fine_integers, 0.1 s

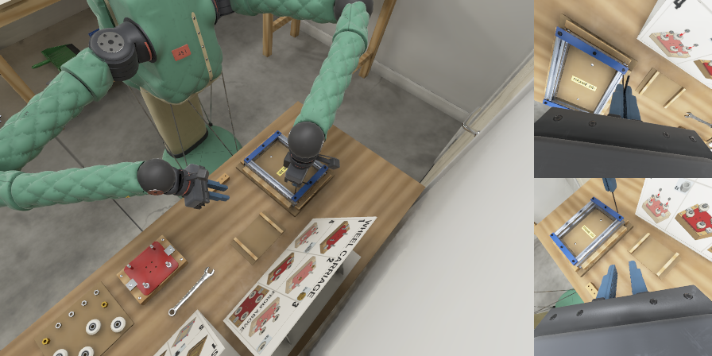R 661 -326 170, 41 58 -70, 81 -58 0, 22. L 791 -149 165, -1 0 -100, 29 -96 0, 2. Base. Camera 1018 -549 974, -32 37 -87, 74 67 2
66084,-32596,17010,-23225,-11914,-9682,2207,79141,-14930,16457,-31065,-4595,100,231,0,0,0

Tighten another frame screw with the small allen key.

66073,-32563,17035,-23217,-11912,-9688,2207,79437,-14866,16097,-30949,-5617,37,0,1,2,-2
